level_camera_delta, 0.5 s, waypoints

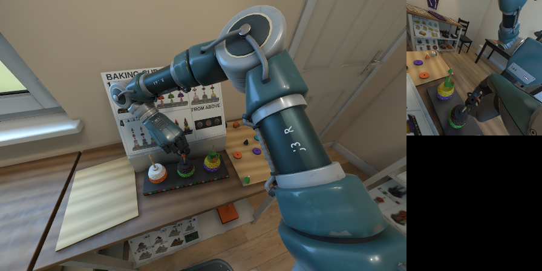R -72 344 306, 24 97 8, 70 -12 -70, 10, tips 15 29 124, 16 64 125, 7 44 66, -10 42 59, -21 41 54. Base. Head -14 43. Camera 1281, 0 69 73, 100 0 0

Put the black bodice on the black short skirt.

R500514500500500500490t501507498i501494499m500500501r500499501l500500500
